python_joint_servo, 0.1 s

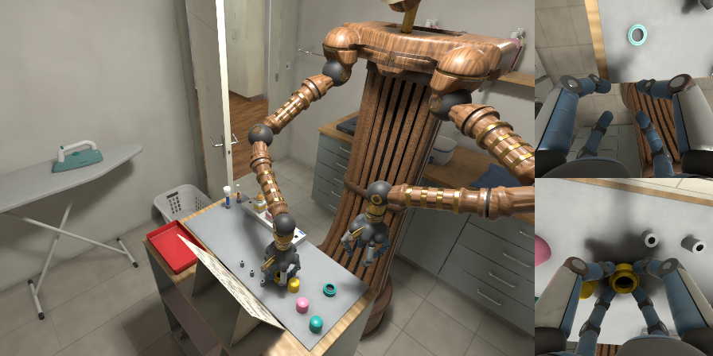R joints 16 62 -104 75 -115 70 14, 656 28 31, 0 0 -100, -59 -80 0, 46, tips 0 -32 179, 33 0 180, 0 33 180, -32 0 180. L joints 61 85 -122 133 -117 71 30, 447 244 193, 0 0 -100, 66 -75 0, 65, tips 0 42 179, 42 0 179, 0 -42 179, -42 0 179. Torso joints 563. Base. Camera 1236 554 1058, -56 -60 -57, -74 67 2
right.servo_j([0.282, 1.080, -1.823, 1.311, -2.015, 1.230, 0.236])
right.gripper.move(0.046)
right.move_thumb(0.000, -0.032, 0.179)
right.move_index(0.033, 0.000, 0.180)
right.move_middle(0.000, 0.033, 0.180)
right.move_ring(-0.032, 0.000, 0.180)
left.servo_j([1.061, 1.485, -2.130, 2.323, -2.041, 1.236, 0.517])
left.gripper.move(0.065)
left.move_thumb(0.000, 0.042, 0.179)
left.move_index(0.042, 0.000, 0.179)
left.move_middle(0.000, -0.042, 0.179)
left.move_ring(-0.042, 0.000, 0.179)
torso.move(0.563)
base.move(0.000, 0.000, 0.000)

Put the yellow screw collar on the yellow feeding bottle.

right.servo_j([0.282, 1.079, -1.823, 1.310, -2.015, 1.229, 0.235])
right.gripper.move(0.029)
right.move_thumb(0.000, -0.017, 0.171)
right.move_index(0.010, 0.000, 0.168)
right.move_middle(0.000, 0.011, 0.168)
right.move_ring(-0.008, 0.000, 0.168)
left.move_thumb(0.000, 0.041, 0.179)
